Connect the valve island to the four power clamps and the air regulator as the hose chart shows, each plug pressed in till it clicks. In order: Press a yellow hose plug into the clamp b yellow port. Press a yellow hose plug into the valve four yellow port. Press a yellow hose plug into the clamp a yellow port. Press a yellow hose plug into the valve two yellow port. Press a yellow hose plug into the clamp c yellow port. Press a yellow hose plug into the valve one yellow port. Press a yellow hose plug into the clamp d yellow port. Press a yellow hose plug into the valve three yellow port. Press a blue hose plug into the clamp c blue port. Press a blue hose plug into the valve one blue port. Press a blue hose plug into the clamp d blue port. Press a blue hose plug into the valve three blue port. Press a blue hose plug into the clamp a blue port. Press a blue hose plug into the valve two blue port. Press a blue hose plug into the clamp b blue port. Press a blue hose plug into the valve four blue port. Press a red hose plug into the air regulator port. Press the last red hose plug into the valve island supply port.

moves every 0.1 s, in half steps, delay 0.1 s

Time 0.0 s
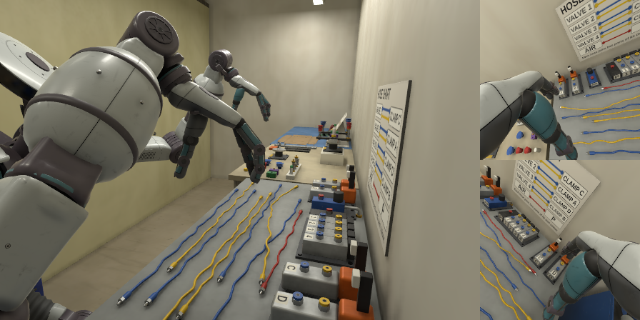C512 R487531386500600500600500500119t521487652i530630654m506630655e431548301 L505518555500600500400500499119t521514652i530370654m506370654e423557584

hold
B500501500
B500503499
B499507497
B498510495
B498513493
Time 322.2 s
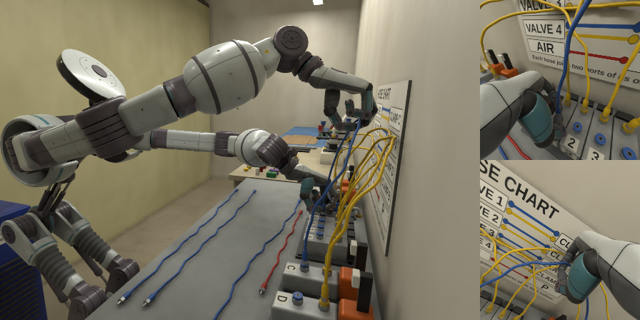C512 R566516424524597492592474469000t523550634i528564636m509556578e425514415 L564583467523587457411501455000t523458634i531432635m509444579e482552584

hold
hold
hold
hold
hold
hold
hold
hold
hold
hold
hold
hold
Lt505484493
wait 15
Lt506485492i499513491
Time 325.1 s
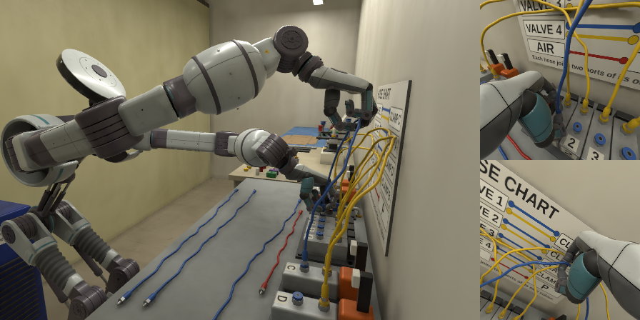C512 R566516424524597492592474469000t523550634i528564636m509556578e425514415 L564583467523587457411501455000t522458634i531432636m509444579e482552584

hold
L502496501
Li494511491
hold
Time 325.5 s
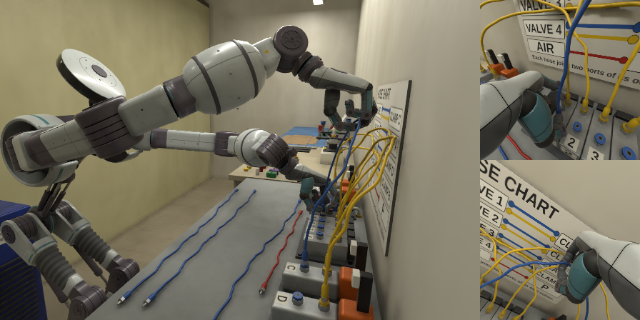C512 R566516424524597492592474469000t523550634i528564636m509556578e425514414 L564583467523587457411501455000t523458633i535434635m509444579e482552584

hold
hold
Lt507484492i500512492
hold
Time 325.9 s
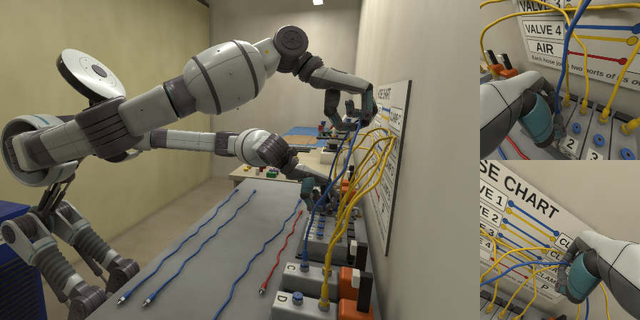C512 R566516424524597492592474469000t523550634i528564636m509556578e425514414 L565583467523587457411501455000t523458634i529432635m509444579e482552583

hold
hold
hold
hold
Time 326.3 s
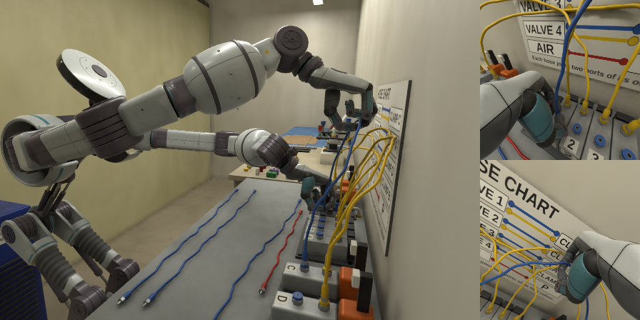C512 R566516424524597492592474469000t523550634i528564636m509556578e425514415 L565583467523587457411501455001t526459634i528431635m509444579e482552584

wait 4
Lt502484492i502513493
hold
hold
hold
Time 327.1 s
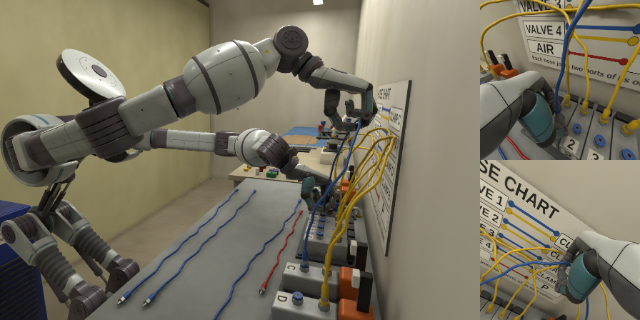C512 R566516424524597492592474469000t523550634i528564636m509556578e425514415 L565583467523587457411501455001t526459634i527431635m509444579e482552584

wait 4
Rt501505498i501495498m500500501 L497498501t501490496i502508496
R497500501501500503500t499494505i499507505m500499505 L497496501t500498499i500502499
R496500501501500504500t497480510i496521509m500501508 L497494503t500501500i500499500
R495498503501500504500t497472510i495527509m500499511 L496492505
R495498503502500507500t498473507i495528507m500500508 L496492505t500501500i500499500
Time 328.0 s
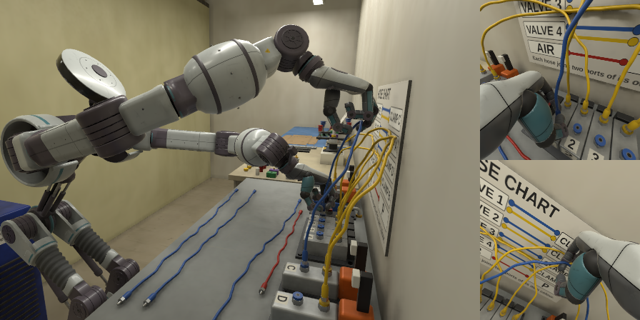C512 R565516424522597492592477469015t521534643i524582644m509556586e425514415 L564582467523587457411501455003t526460635i527430636m509444579e482552584

R494500504503500509500t499482504i497518504m500499506 L496492505t500501499i500499499
R494502504503500509500m500499503 L496492505t500505499i499496499e502486507
R493502502503500509500 L496492507t500506499i499491499m500501506e502488507
R493502502504500512500 L496490507t499503500i499492500m500502509
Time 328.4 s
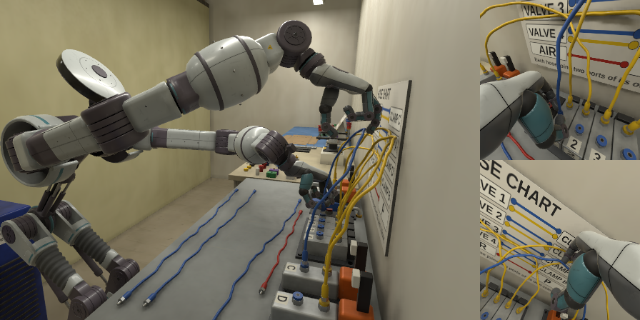C512 R563517425514599495594485469041t520516647i522600648m509554593e427512419 L564580469523587457411501455010t526465634i526424635m509445581e482550586

R493496502502500511500 L496488507t499499500m500501510
R495480503502500507500 L489490509i500499501m500500507
R496456501 L479488512m500500505
R495428503 L470484513m500500504
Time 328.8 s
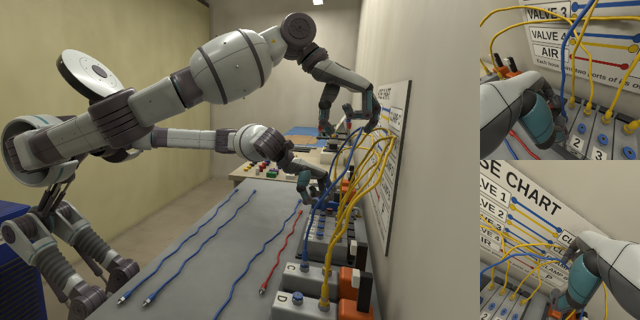C512 R562510425510599497594490469041t520516647i522600648m509554593e429508424 L560578471523587457411501455010t525463634i526421636m509446591e482549588

R487414506e499444540 L463482517t499499500
R459424516e479456493 L453482520
R431448523e457486441 L446480522
R413482521498496499500e444510409 L441484518
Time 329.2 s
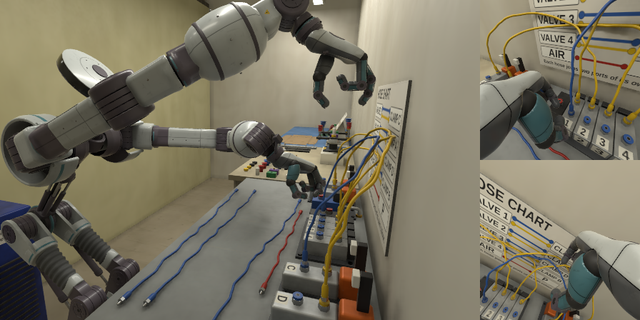C512 R552496430510599496594489469041t520516647i522600648m509554593e425500423 L550573476524587456411502455009t524462634i526421636m509446593e482548595

R403508524501492498500 L439488518e497490528
R404532527501486498500 L436496514506504502500e497490528
R407544526501482498500 L437500512508510503500e497492522
R411560512502482501500 L439510507510514501500e497496514
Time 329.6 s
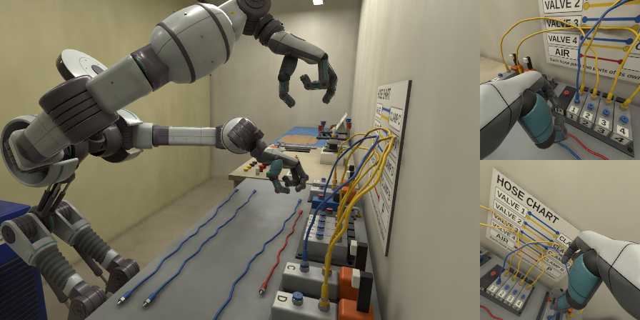C512 R534502435514599496596486478041t520516647i522600648m509554593e411508400 L537573478522588458409503458009t524462634i526421636m509446593e481547601

R417564497503484503500 L443510500512518502500e498494512
R422572480503488505500 L444514496514520503500e499494508
R428576469502490507500 L447514495515520501500
R431574466502492507500 L447512495515520501500
